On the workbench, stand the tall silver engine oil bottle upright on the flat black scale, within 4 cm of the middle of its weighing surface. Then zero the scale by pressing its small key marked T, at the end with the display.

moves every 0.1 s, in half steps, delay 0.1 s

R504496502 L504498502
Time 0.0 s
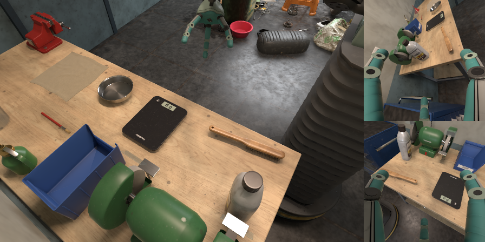C554 R515612409487556418415536539142t500418647i571541647m429541647e536529410 L622608306411543513524521595142t500582647i571459647m429459647e730623286

Re503494506
Re509480521
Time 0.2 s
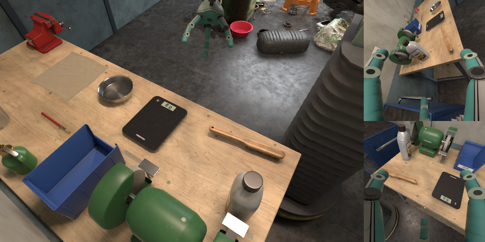C554 R515612409487556418415536539142t500418647i571541647m429541647e536529410 L622608306411543513524521595142t500582647i571459647m429459647e730623286

Re515468540
Re519462551
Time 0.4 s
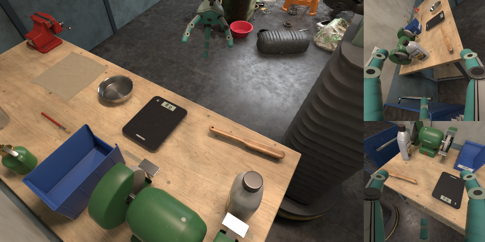C554 R515612409487556418415536539142t500418647i571541647m429541647e536528412 L622608306411543513524521595142t500582647i571459647m429459647e730623286

Re522460557
Re525462560
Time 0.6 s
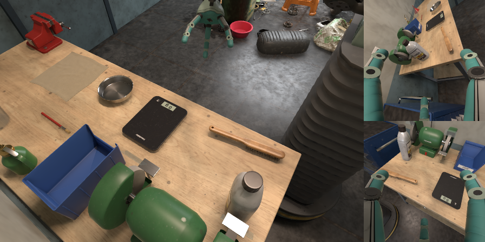C554 R515612409487556418415536539142t500418647i571541647m429541647e538525416 L622608306411543513524521595142t500582647i571459647m429459647e730623286

R507500486501500503500e522468539 L502498501
R514500460502500505500e521474500
